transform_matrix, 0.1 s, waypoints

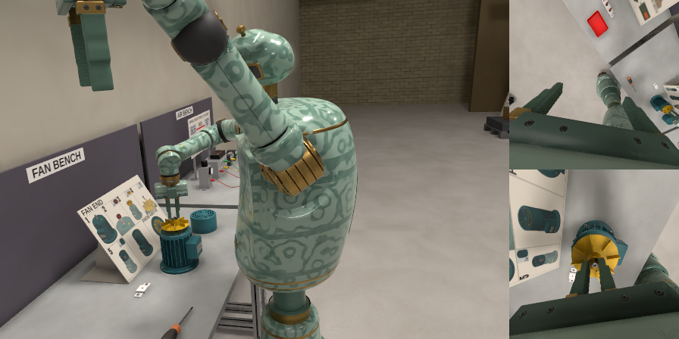R 335 -352 199, 2 0 -100, -99 -11 -2, 17. L 337 510 718, 0 0 -100, 33 -94 0, 110. Base. Camera 226 1000 732, -14 -95 -28, -99 16 -5
right matrix: 0.113 -0.993 0.016 0.335 -0.994 -0.113 0.000 -0.352 0.002 -0.016 -1.000 0.199; gripper: 0.017
left matrix: 0.943 0.334 0.004 0.337 0.334 -0.943 0.001 0.510 0.004 0.000 -1.000 0.718; gripper: 0.110
base: 0.000 0.000 0.000

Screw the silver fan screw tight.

right matrix: 0.717 -0.697 0.008 0.334 -0.697 -0.717 0.001 -0.353 0.005 -0.007 -1.000 0.199; gripper: 0.018
left matrix: 0.943 0.333 0.000 0.337 0.333 -0.943 0.001 0.509 0.000 -0.001 -1.000 0.718
base: 0.000 0.000 -0.001
